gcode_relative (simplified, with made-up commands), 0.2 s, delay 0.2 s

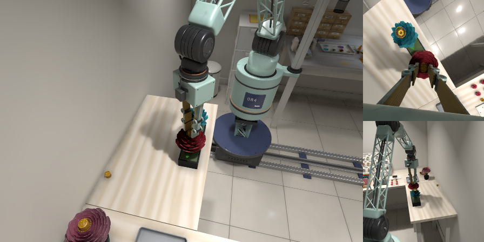R 724 -303 196, 0 0 -100, 64 76 0, 34. Base. Camera 1278 -208 788, -69 -17 -70, -23 97 0

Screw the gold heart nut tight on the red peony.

G91 G1 X0.0 Y0.0 Z0.0 A0.0 B0.0 C0.2 S20.4
